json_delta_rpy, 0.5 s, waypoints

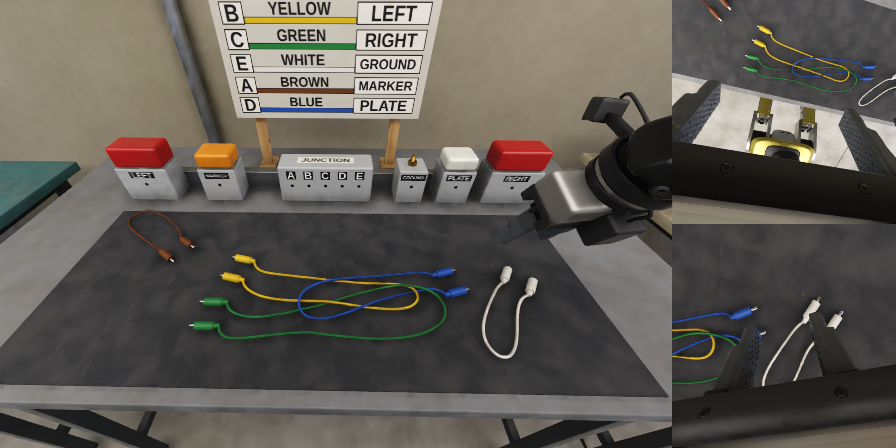R 384 -257 127, 40 6 -91, 13 -99 -1, 46. L 431 107 430, 0 0 -100, 0 -100 0, 110. Base. Head 0 43. Camera 123 0 385, 73 0 -68, 0 -100 0

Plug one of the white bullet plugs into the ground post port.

{"right": {"position": {"x": 10.3, "y": -18.3, "z": -39.2}, "rotation": {"roll": 0.3, "pitch": -3.4, "yaw": -23.9}, "grip": 0.39}, "left": {"position": {"x": -0.2, "y": 0.1, "z": -0.1}}, "base": {"forward": -0.2, "left": 0.0, "turn_left": 0.0}}
